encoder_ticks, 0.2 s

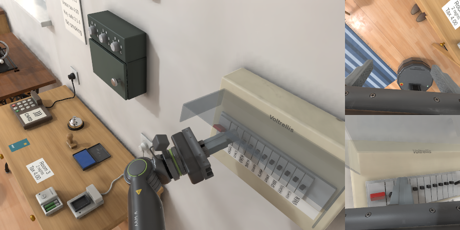R joints -1 78 103 -32 -79 -87, 465 -717 1398, 37 -86 34, -92 -39 0, 0. L joints 49 12 68 14 -116 8, 641 234 1095, 0 0 -100, 0 -100 0, 110. Torso joints 901. Camera 32 -595 1801, 77 2 -64, 7 -100 6
2031,2934,3220,1680,1144,1053,0,2605,2179,2825,2206,730,2143,110,901

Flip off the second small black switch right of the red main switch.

2040,2920,3210,1671,1154,1049,0,2605,2179,2824,2206,730,2143,110,901
